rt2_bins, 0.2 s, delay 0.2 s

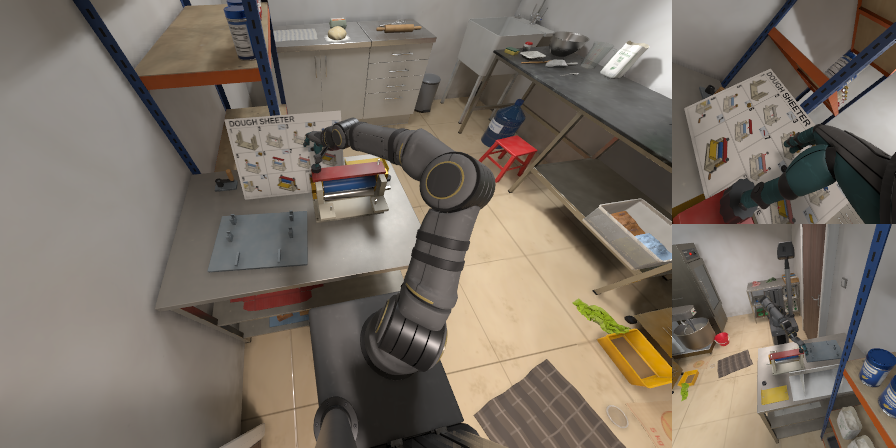R 635 100 222, 24 13 -96, 87 41 28, 77, tips 27 -1 106, 18 89 104, 3 90 105. Base. Head -11 55. Camera 6 145 704, 57 -11 -82, -19 -98 0

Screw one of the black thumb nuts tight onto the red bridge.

0 127 128 127 126 130 135 46 132 129 127 128 120 129 128 121 128 128 128 128 128 128
